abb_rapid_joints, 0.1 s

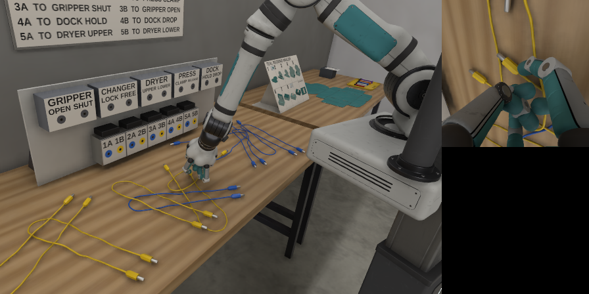R joints -41 50 111 -100 21 -3, 538 302 38, 50 -3 -87, -66 63 -40, 34, tips 0 29 98, 18 -6 147, 16 22 108, -11 15 146, 14 5 119. Torso joints 784. Base. Camera -252 791 593, 71 -54 -45, -57 -82 9
MoveAbsJ [-41.0,50.3,110.7,-100.1,20.6,-2.8], vmax, fine, tool0;
g_MoveTo 33.6;
Set_thumb [0.0,28.6,98.4];
Set_index [17.6,-5.7,146.7];
Set_middle [15.8,22.1,108.1];
Set_ring [-11.0,15.1,146.5];
Set_little [14.2,4.7,118.8];
Set_torso [784.1];
Set_base [0.0,0.0,0.0];

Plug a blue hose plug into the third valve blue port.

MoveAbsJ [-39.6,44.5,114.4,-101.8,18.2,-5.4], vmax, fine, tool0;
g_MoveTo 33.3;
Set_thumb [0.0,27.9,100.4];
Set_index [18.0,-6.1,146.7];
Set_middle [15.6,22.2,108.2];
Set_ring [-11.3,15.7,146.8];
Set_little [15.6,5.4,116.4];
